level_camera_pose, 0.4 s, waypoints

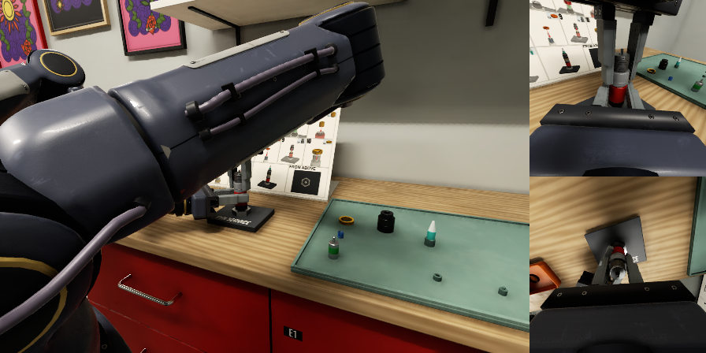R -64 197 605, 0 100 0, 80 0 -60, 29. L -63 226 605, 92 9 39, 39 0 -92, 29. Base. Camera 288, -1 29 96, 100 3 0
R484549401500600500580500440029 L484557401592509539539500408029 B500500500

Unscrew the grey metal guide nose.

R484549401500600500600500494000 L484557401592509539539500408000
